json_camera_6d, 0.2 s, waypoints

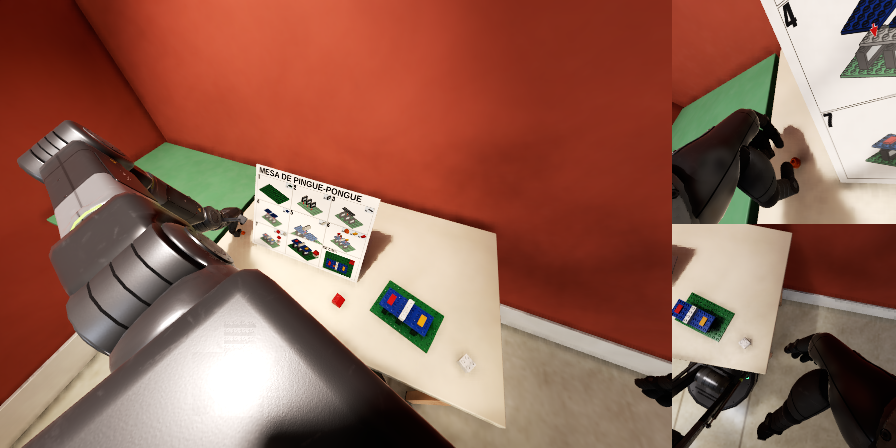R 472 269 306, -59 67 45, 46 -18 87, 96, tips 15 -12 123, 21 106 124, 4 106 125, -13 107 122, -28 104 102. L -368 18 867, 3 58 81, 3 81 -58, 11, tips 18 -28 106, 18 -66 107, 7 -44 74, -10 -40 66, -21 -39 59. Base. Head 40 52. Camera 724, 0 -62 -79
{"right": {"position": [0.472, 0.269, 0.306], "rotation": [-0.660, -0.722, 0.206, 0.465, -0.178, 0.867], "gripper": 0.096, "thumb": [0.015, -0.012, 0.123], "index": [0.021, 0.106, 0.124], "middle": [0.004, 0.106, 0.125], "ring": [-0.013, 0.107, 0.122], "little": [-0.028, 0.104, 0.102]}, "left": {"position": [-0.368, 0.018, 0.867], "rotation": [0.999, -0.039, -0.004, 0.029, 0.811, -0.584], "gripper": 0.011, "thumb": [0.018, -0.028, 0.106], "index": [0.018, -0.066, 0.107], "middle": [0.007, -0.044, 0.074], "ring": [-0.010, -0.040, 0.066], "little": [-0.021, -0.039, 0.059]}, "base": [0.000, 0.000, 0.000], "head": [0.697, 0.908]}

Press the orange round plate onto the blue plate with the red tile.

{"right": {"position": [0.472, 0.269, 0.306], "rotation": [-0.660, -0.723, 0.205, 0.464, -0.178, 0.867], "gripper": 0.096, "thumb": [0.015, -0.012, 0.123], "index": [0.021, 0.106, 0.124], "middle": [0.004, 0.106, 0.125], "ring": [-0.013, 0.107, 0.122], "little": [-0.028, 0.104, 0.102]}, "left": {"position": [-0.367, 0.019, 0.869], "rotation": [0.999, -0.039, -0.004, 0.029, 0.811, -0.584], "gripper": 0.010, "thumb": [0.018, -0.029, 0.106], "index": [0.018, -0.064, 0.107], "middle": [0.007, -0.044, 0.074], "ring": [-0.010, -0.040, 0.066], "little": [-0.021, -0.040, 0.059]}, "base": [0.000, 0.000, 0.000], "head": [0.696, 0.908]}
